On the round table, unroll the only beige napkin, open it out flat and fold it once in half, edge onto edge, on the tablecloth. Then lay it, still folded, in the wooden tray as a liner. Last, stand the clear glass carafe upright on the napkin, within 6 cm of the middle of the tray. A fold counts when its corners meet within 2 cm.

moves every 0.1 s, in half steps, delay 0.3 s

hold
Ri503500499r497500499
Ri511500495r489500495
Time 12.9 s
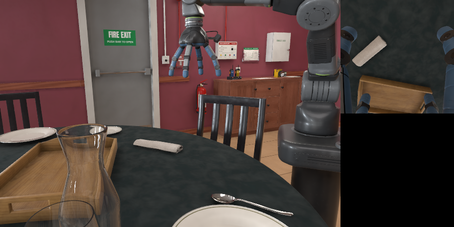C512 R524511458500600500462500408150t500414647i586500647m500586647r414500647e607467422

Ri517500491r483500491
Ri521500487r479500487
Ri516500489r484500489
Ri511500492r489500492
Ri507500495r493500495
hold
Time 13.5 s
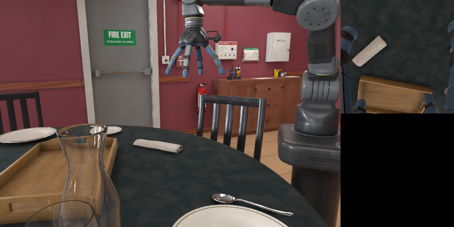C512 R524511458500600500462500408150t500414647i601500639m500586647r399500639e607467422

Rt500501500i502500498r498500498
R495506503t500506500m500494500
R491518509t500511500m500489500
R477540519500502500500t500511500m500489500
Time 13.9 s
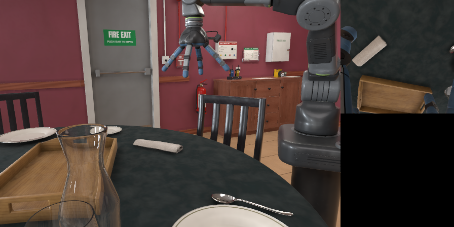C512 R524511458500600500462500408150t500414647i614500630m500586647r386500630e607467422

R465562529500504500500t500509500m500490500
R454580537500506500500t500507500m500489500
R447592542t500505500m500489500
R444598546500506500500t500505500m500489500
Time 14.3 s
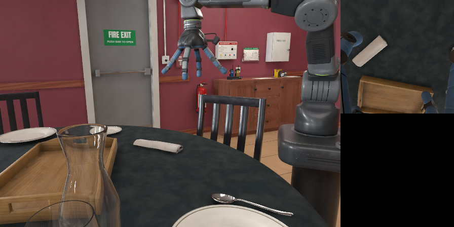C512 R523514459500600500461500408135t500425647i610500633m500575647r390500633e605468422

R444600548t500506500m500489500
R444600548500506502500t500507500m500489500
R442598547500506502500t500508500m500489500
R442600547500506502500t500508500m500489500
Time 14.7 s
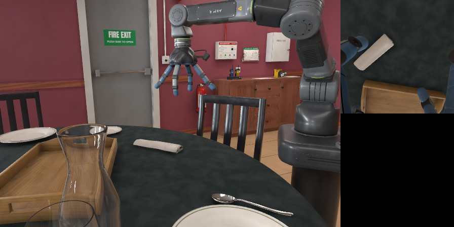C512 R514529466501600500459500409114t500433647i610500633m500563647r390500633e595474424

R442600547500506502500t500508500m500488500
R444600546500506502500t500508500m500488500
R444596546500506500500t500508500m500487500
R451586541t500511499m500487499
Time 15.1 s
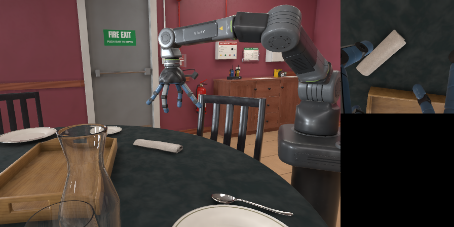C512 R504546474500600500456500410092t500442647i610500633m500550647r390500633e583482429

R460570534500504502500t500512499m500487499
R474546522t500512500m500494500
Rt500512500m500495500
R495508503t500511500m500496500
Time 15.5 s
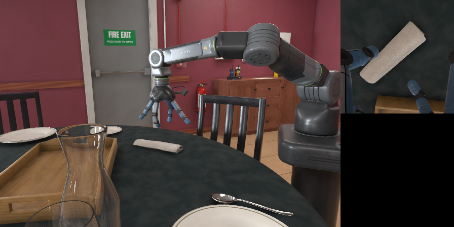C512 R494563482501600500453500412067t500453647i610500633m500535647r390500633e573493436

Rt500503500m500498500
Rt500506497i503500497m500487495r497500497
Rt500502500i505500496m500499500r495500496
Rt500503501
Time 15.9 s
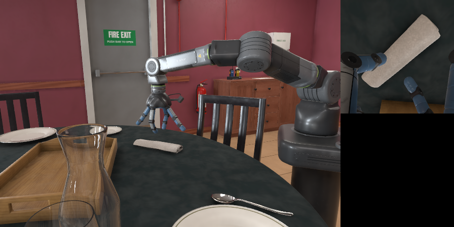C512 R491569485500600500452500412043t500468646i610500633m500527647r390500633e570496439

hold
R500504500t500501500m500498500
R495520503t500510495i499500500m500485493r501500500
R493540507t500502500i501500498m500501500r499500498
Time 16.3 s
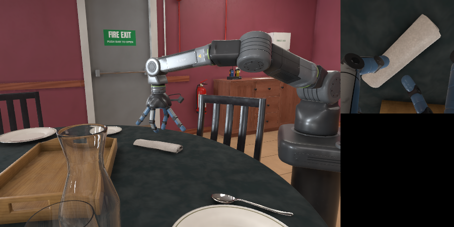C512 R491569485500600500452500412035t500472646i612500632m500523646r388500632e570496439

R492556509i503500498r497500498
R493562507i504500496r496500496
R495554503
R498540502
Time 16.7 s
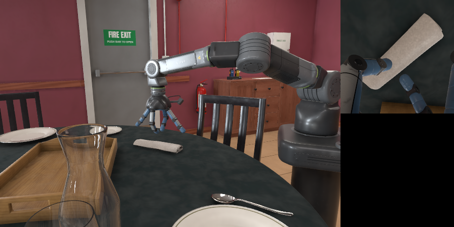C512 R491572485500600500452500412022t500478644i611500633m500516643r389500633e569498439

R498524500
hold
R500502500
hold
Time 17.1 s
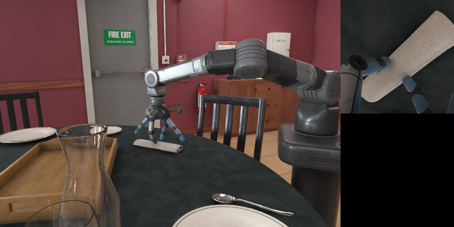C512 R490581486500600500452500412034t500475647i614500629m500524646r386500629e567502440

hold
Rt500501500
Rt500505500m500496500
hold
Rt500505500m500496500
Rt500505500m500496500
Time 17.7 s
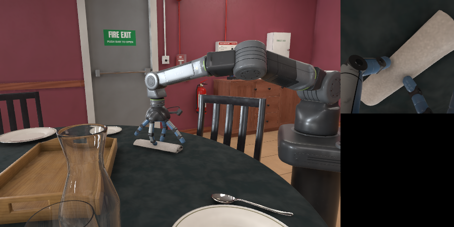C512 R490583486500600500452500412034t500475647i615500629m500524646r385500629e567503440

Rt500505500m500496500
Rt500505500m500496500
Rt500505500m500495500
Rt500505500m500495500
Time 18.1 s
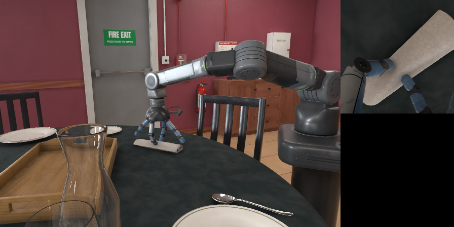C512 R490583486500600500452500412023t500481647i615500629m500520646r385500629e567503440

Rt500505500m500495500
Rt500505500m500495500
Rt500506500m500495500
Rt500506500m500494500
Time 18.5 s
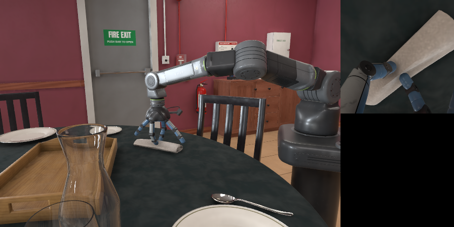C512 R490583486500600500452500412012t500488647i615500629m500516647r385500629e567503440

Rt500506499m500493499
Rt500507499m500492499
Rt500505498m500491498
Rt500510494i499500501m500485492r501500501
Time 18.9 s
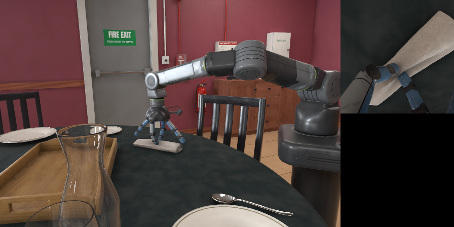C512 R490583486500600500452500412003t500493648i615500629m500512648r385500629e567503440

Rt500522486i497500503m500470480r503500503
R500490500t500530478i494500505m500460467r506500505
R500468500t500531478i494500505m500459466r506500505
R500442498i494500505r506500505
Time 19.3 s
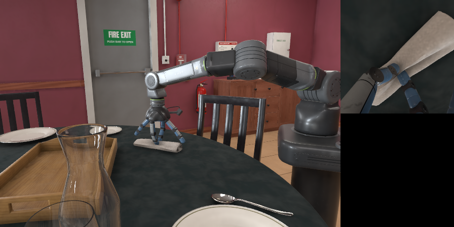C512 R490582486500600500452500412001t500494649i614500629m500510649r386500629e567503440

R499424494i494500505r506500505
R501422480500496498500i493500505r507500505
R502430452500488498500i493500504r507500504
R504450422500480500500i493500504r507500504
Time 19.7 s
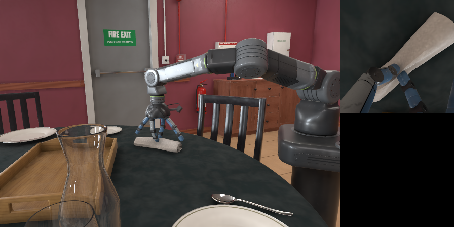C512 R490578486500600500452499412000t500495648i608500634m500510649r392500634e568501440

R507472396500474500500i493500504r507500504
R509490382500472500500i493500504r507500504
R508498374500470500500i493500504r507500504
R508500372500470500500i494500503r506500503
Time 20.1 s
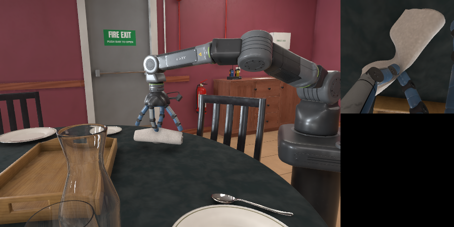C512 R490566479500600500457500410000t500495648i600500640m500510649r400500640e571495437

R508500372500468500500
R506500371500468500500
R506500371500470500500
R508500372500470500500i499500500r501500500
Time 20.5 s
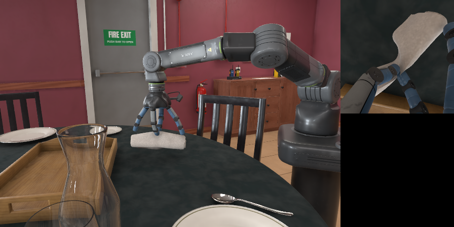C512 R491565458500600500473500404000t500495648i592500644m500510649r408500644e577493427

R508500372500470498500
R508500372500468500500
R508500376500470500500
R508500388498474500500
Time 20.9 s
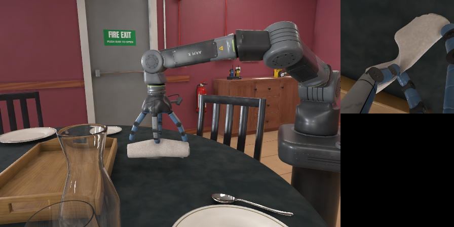C512 R493565436500600500491500400000t500495648i590500645m499510649r410500645e582493420

R506502412498480500500
R503500442498486500500
R501500470
hold
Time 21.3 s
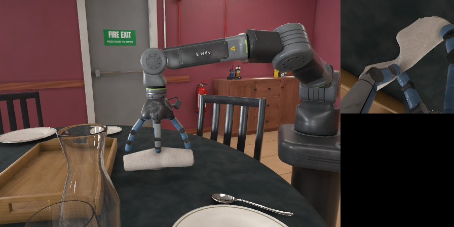C512 R494565415500600500509500400000t500495648i589500645m499510649r410500645e585495415

hold
hold
hold
hold
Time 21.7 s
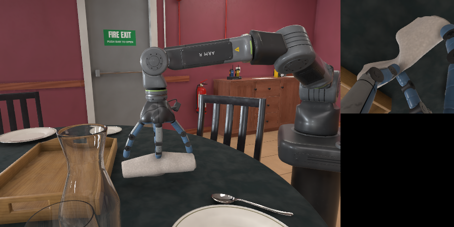C512 R495565407500600500515500401000t500495648i590500645m499510649r410500645e586496414

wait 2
R500522500
R500544498
R504560488
R505560479
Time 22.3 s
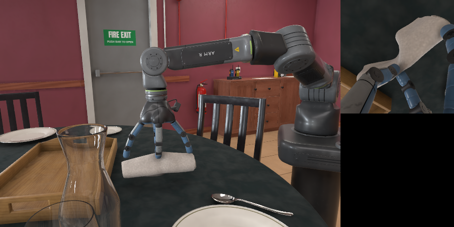C512 R495565407500600499515499401000t500495648i590500645m499510649r410500645e586496414

R506550462
R508538451
R507526442
R510522441
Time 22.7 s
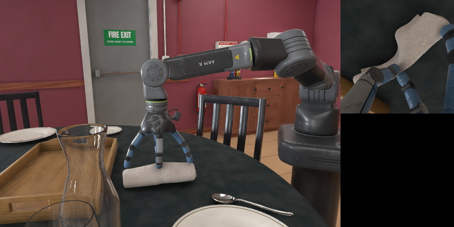C512 R495573405500600499515499401000t500495648i590500645m499510649r410500645e585500412

R510516441
R509512443
R508510449
R507508457
